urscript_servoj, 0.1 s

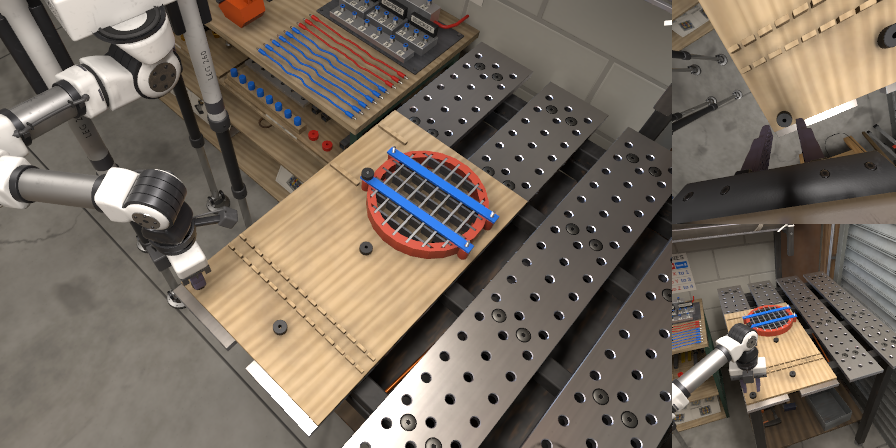R joints 79 99 -77 119 -76 98 -46, 628 -134 62, 0 0 -100, 100 -5 0, 34. Torso joints 639. Base. Camera 1077 -176 859, -41 32 -85, 60 80 1
servoj([1.3868, 1.7209, -1.3396, 2.0733, -1.3261, 1.7018, -0.8022])
rq_move(177)
set_torso([0.639])
set_base([0.000, 0.000, 0.0000])

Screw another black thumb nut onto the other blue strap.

servoj([1.3872, 1.7060, -1.3621, 2.0838, -1.3516, 1.6896, -0.8028])
